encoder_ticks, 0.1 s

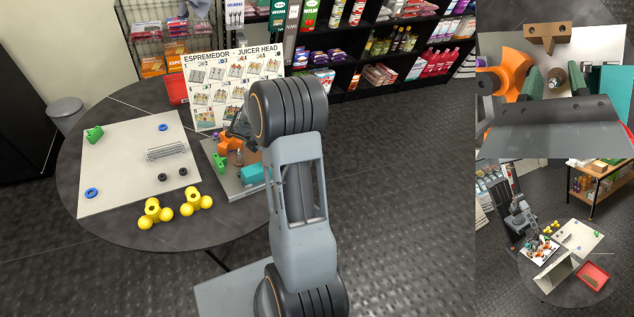R joints 7 31 109 -60 43 -63, 522 -165 71, 14 -61 -78, -97 -22 0, 44. Torso joints 380. Base. Head -20 49. Camera 13 140 665, 62 -23 -75, -34 -94 0
2124,2405,3282,1369,2534,1332,44,380,0,0,2048,1819,2603

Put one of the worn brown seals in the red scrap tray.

2124,2409,3283,1364,2532,1337,44,379,0,0,2048,1818,2602
